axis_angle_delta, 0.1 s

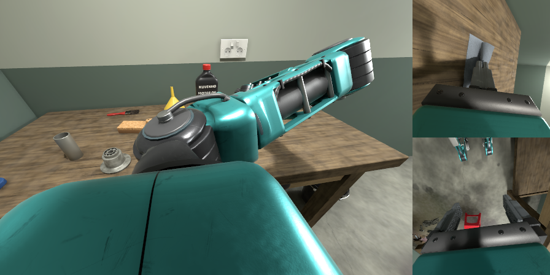R 346 16 969, 0 0 -100, 0 100 0, 94. L 424 687 915, 61 49 -62, 73 -5 68, 2. Camera 55 86 1230, 14 80 -59, 99 -17 0

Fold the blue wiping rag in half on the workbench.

right position: 0.0 0.0 0.0
left position: -0.1 0.0 0.0; rotation: 0.15 -0.99 -0.04 0.1; gripper: 1.6
